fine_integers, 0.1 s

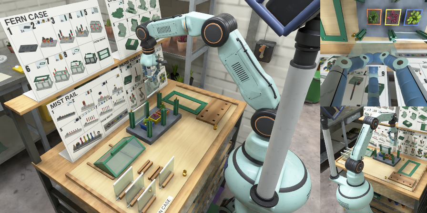R 583 -72 253, -2 -10 -99, 56 82 -9, 1, tips 0 -8 146, 6 2 146, -10 5 147. Base. Camera -25 793 810, 44 -69 -57, -84 -54 0
58322,-7163,25321,9149,29848,-1627,111,0,-810,14574,619,235,14586,-965,515,14707,0,0,0

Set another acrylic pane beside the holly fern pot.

58066,-7115,24922,9107,29660,-1689,3,0,-11,14169,-564,-191,13887,533,-382,13809,-1,-4,0
